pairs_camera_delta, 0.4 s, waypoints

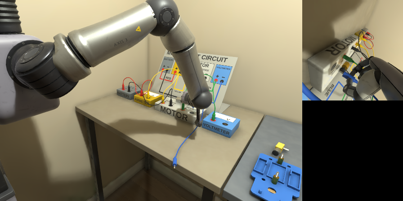R 189 11 789, 57 17 80, -76 -26 60, 2, tips 15 28 90, 16 47 92, 6 38 53, -9 36 47. Base. Camera 404, 1 -92 -39

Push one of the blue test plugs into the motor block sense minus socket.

position x=+0 y=+0 z=+0 rotation rx=+0.0 ry=+0.1 rz=+0.0 grip=-2 thumb thumb_x=+1 thumb_y=+6 thumb_z=-3 index index_x=+1 index_y=-6 index_z=-3 middle middle_x=+0 middle_y=+0 middle_z=+0 ring ring_x=+0 ring_y=+0 ring_z=+0 | base forward=+0 left=+0 turn_left=+0.0
